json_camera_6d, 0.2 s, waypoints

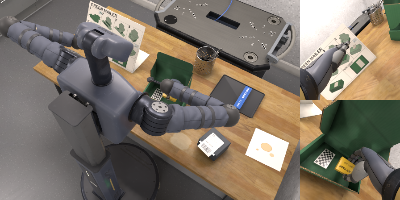R 116 -37 1482, 0 56 83, 45 -74 50, 45, tips 14 10 124, 21 70 125, 4 70 125, -13 70 122, -28 83 109. L -243 -276 1555, 20 40 89, -75 65 -12, 29, tips 55 -104 74, 27 -144 97, 4 -153 102, -18 -145 98, -40 -123 86. Base. Camera 2063, 0 -55 -83
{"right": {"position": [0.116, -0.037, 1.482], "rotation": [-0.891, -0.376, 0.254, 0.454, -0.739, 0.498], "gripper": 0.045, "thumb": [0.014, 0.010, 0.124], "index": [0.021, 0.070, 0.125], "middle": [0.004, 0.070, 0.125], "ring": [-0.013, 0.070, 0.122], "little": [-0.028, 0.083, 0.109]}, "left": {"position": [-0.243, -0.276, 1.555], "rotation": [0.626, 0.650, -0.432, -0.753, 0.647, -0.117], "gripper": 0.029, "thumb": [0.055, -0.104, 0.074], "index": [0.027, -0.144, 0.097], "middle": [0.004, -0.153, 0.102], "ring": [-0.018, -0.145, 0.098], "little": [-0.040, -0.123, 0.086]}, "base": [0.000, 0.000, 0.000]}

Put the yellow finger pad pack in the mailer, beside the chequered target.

{"right": {"position": [0.121, -0.024, 1.517], "rotation": [-0.892, -0.376, 0.253, 0.453, -0.740, 0.496], "gripper": 0.030, "thumb": [0.014, 0.029, 0.122], "index": [0.020, 0.061, 0.123], "middle": [0.004, 0.065, 0.124], "ring": [-0.012, 0.067, 0.121], "little": [-0.028, 0.083, 0.109]}, "left": {"position": [-0.243, -0.276, 1.555], "rotation": [0.626, 0.650, -0.432, -0.753, 0.647, -0.118], "gripper": 0.029, "thumb": [0.055, -0.105, 0.074], "index": [0.027, -0.143, 0.097], "middle": [0.004, -0.153, 0.102], "ring": [-0.018, -0.145, 0.097], "little": [-0.040, -0.123, 0.086]}, "base": [0.000, 0.000, 0.000]}
